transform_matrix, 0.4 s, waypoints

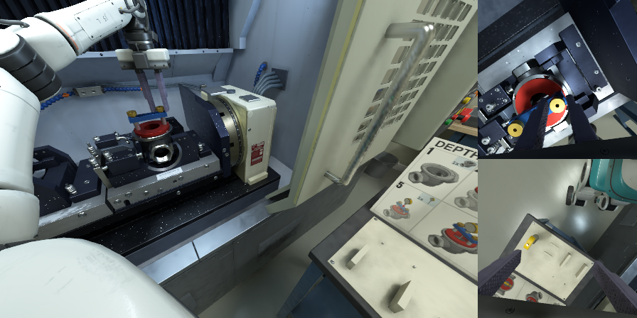R 311 -284 1266, 0 0 -100, 0 100 0, 128. L 467 562 1201, 0 0 -100, 63 -77 0, 33. Base. Camera 144 45 1386, 68 42 -60, 52 -85 0
right matrix: -1.000 0.001 0.000 0.311 0.001 1.000 0.000 -0.284 0.000 0.000 -1.000 1.266; gripper: 0.128
left matrix: 0.774 0.634 0.001 0.467 0.634 -0.774 0.000 0.562 0.001 0.000 -1.000 1.201; gripper: 0.033
base: 0.000 0.000 0.000

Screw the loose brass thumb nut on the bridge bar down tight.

left matrix: 0.783 0.622 0.001 0.467 0.622 -0.783 0.000 0.563 0.001 0.000 -1.000 1.201; gripper: 0.000
